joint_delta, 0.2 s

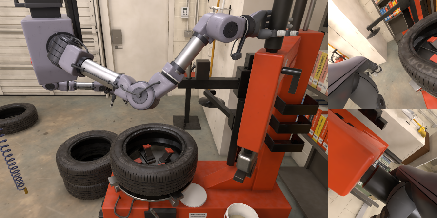R joints 55 47 83 46 -50 -94, 672 -633 1635, 75 -66 1, 66 75 0, 68, tips 15 5 124, 24 88 125, 5 88 125, -15 89 122, -36 86 109. L joints -26 24 109 15 -45 11, 346 383 984, 0 0 -100, -100 0 0, 96, tips 15 12 123, 26 -105 124, 5 -106 125, -16 -106 122, -40 -102 103. Torso joints 717. Base. Camera 25 -1109 1732, 38 80 -46, 91 -42 1

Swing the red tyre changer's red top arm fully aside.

R569467393474515441509t500495500i501505500m500505500r499505500l499504499 L500500500501499500500 B500500500
